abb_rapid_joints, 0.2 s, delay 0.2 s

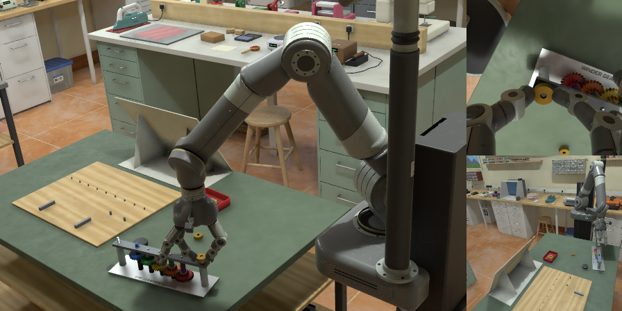R joints -57 22 -25 118 1 49 -22, 437 268 111, 0 0 -100, 84 53 0, 20, tips 0 -24 175, 30 95 176, 0 20 177, -30 102 174. Torso joints 782. Base. Camera -591 1182 1042, 63 -65 -43, -74 -66 -8
MoveAbsJ [-56.8,22.1,-24.7,118.1,0.6,49.3,-21.6], vmax, fine, tool0;
g_MoveTo 20.3;
Set_thumb [0.0,-23.8,175.0];
Set_index [30.3,94.9,176.0];
Set_middle [0.0,19.8,177.1];
Set_ring [-30.3,101.9,174.0];
Set_torso [781.6];
Set_base [0.0,0.0,0.0];

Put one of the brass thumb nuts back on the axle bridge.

MoveAbsJ [-67.2,24.5,-37.0,118.1,7.7,51.0,21.4], vmax, fine, tool0;
g_MoveTo 5.5;
Set_thumb [0.0,-10.5,170.2];
Set_index [30.3,94.8,176.1];
Set_middle [0.0,-0.1,169.2];
Set_ring [-30.3,107.8,169.7];
